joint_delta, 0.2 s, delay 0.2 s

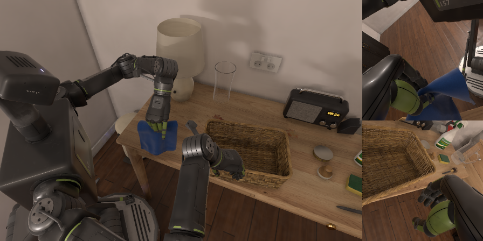R joints 106 53 -92 112 -110 79 -116, 511 -213 222, -1 -1 -100, 100 -5 -1, 30, tips 14 25 124, 21 69 125, 4 70 125, -13 70 122, -27 72 109. L joints 89 26 -65 99 123 -90 -48, 353 19 258, 0 0 -100, 62 79 0, 1, tips 20 -29 123, 21 -47 125, 4 -43 124, -12 -47 121, -28 -88 110. Torso joints 332. Camera 263 -506 863, 23 64 -73, 93 -36 -3

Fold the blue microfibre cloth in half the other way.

R501499501499501501499501t500500500i500500500m500500500r500500500l500500500 L424482451566436554470499t499464483i497522488m502507495r500499500l500499500 T498
